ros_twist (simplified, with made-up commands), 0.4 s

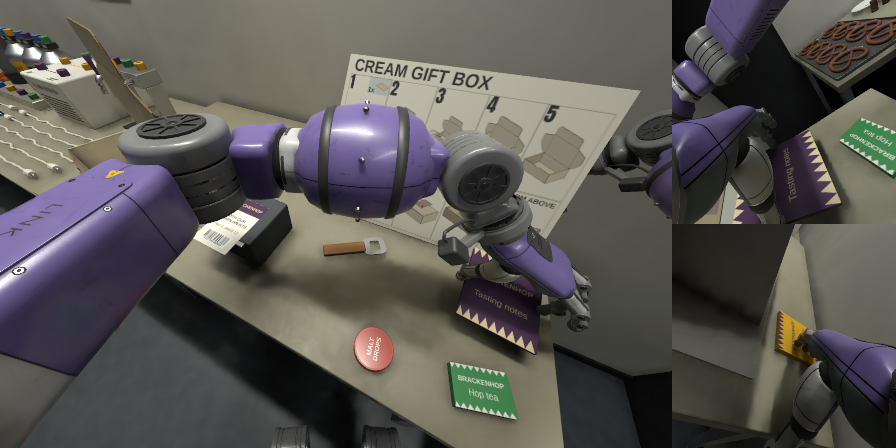R 601 -446 2, 10 -7 -99, 66 75 1, 96, tips 15 -37 106, 21 131 106, 4 133 107, -13 130 105. L 319 -244 56, -5 -10 -99, 42 90 -11, 96, tips -7 10 118, 21 -124 112, 4 -98 125, -12 -125 109. Base. Head 0 50. Camera 195 0 379, 64 0 -76, 0 -100 0

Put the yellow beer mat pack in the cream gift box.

right_twist: {linear: {x: -0.061, y: -0.090, z: 0.000}, angular: {x: 0.00, y: -0.01, z: -0.09}}
right_gripper: {position: 0.096}
right_thumb: {thumb_x: 0.000, thumb_y: 0.000, thumb_z: 0.000}
right_index: {index_x: 0.000, index_y: -0.003, index_z: 0.001}
right_middle: {middle_x: 0.000, middle_y: -0.003, middle_z: 0.004}
right_ring: {ring_x: 0.000, ring_y: 0.000, ring_z: 0.000}
left_twist: {linear: {x: 0.000, y: 0.000, z: 0.000}, angular: {x: 0.00, y: 0.00, z: 0.00}}
left_gripper: {position: 0.092}
left_thumb: {thumb_x: 0.000, thumb_y: 0.000, thumb_z: 0.000}
left_index: {index_x: 0.000, index_y: 0.000, index_z: 0.000}
left_middle: {middle_x: 0.000, middle_y: 0.000, middle_z: 0.000}
left_ring: {ring_x: 0.000, ring_y: 0.000, ring_z: 0.000}
cmd_vel: {linear: {x: 0.000, y: 0.000}, angular: {z: 0.000}}
head: {pan: 0.00, tilt: 0.00}
